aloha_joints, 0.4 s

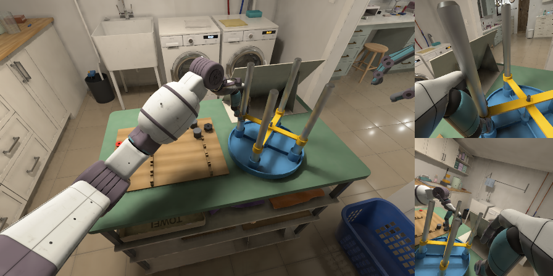R joints 68 75 -28 97 115 -61 -24, 698 -434 352, 11 38 -92, 75 57 33, 41, tips 21 27 153, 30 88 155, 6 89 154. L joints 71 15 -38 89 47 -75 25, 810 -71 144, -13 -32 -94, -92 40 -1, 26, tips 22 -37 152, 30 -84 154, 6 -83 154. Torso joints 475. Base. Head 6 46. Camera 199 8 618, 69 7 -72, 10 -99 0
[1.237, 0.270, -0.667, 1.561, 0.812, -1.318, 0.444, 0.22, 0.022, -0.037, 0.152, 0.030, -0.084, 0.154, 0.006, -0.083, 0.154, 1.179, 1.305, -0.483, 1.688, 2.007, -1.066, -0.420, 0.34, 0.021, 0.027, 0.153, 0.030, 0.088, 0.155, 0.006, 0.089, 0.154, 0.475, 0.000, 0.000, 0.000, 0.101, 0.799]

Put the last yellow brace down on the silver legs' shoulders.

[1.224, 0.270, -0.669, 1.554, 0.807, -1.301, 0.436, 0.09, 0.022, -0.045, 0.150, 0.030, -0.077, 0.152, 0.006, -0.082, 0.154, 1.179, 1.304, -0.483, 1.687, 2.007, -1.066, -0.420, 0.34, 0.022, 0.027, 0.153, 0.030, 0.088, 0.154, 0.006, 0.088, 0.154, 0.475, 0.000, 0.000, 0.000, 0.100, 0.798]
